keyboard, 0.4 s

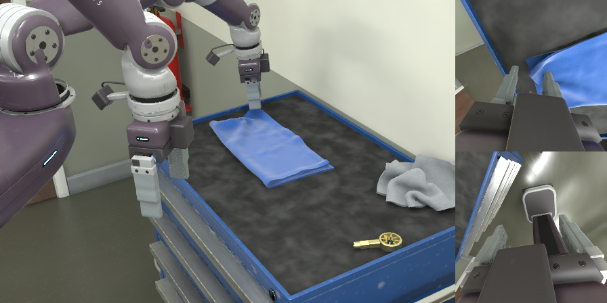R -120 483 754, 0 100 0, -30 0 -95, 94. L 28 651 1412, 9 99 11, -7 11 -99, 45. Camera 708, -3 49 87, 100 6 0

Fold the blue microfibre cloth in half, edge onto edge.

L> a1 f22 s1 i1 e8 j1 z4
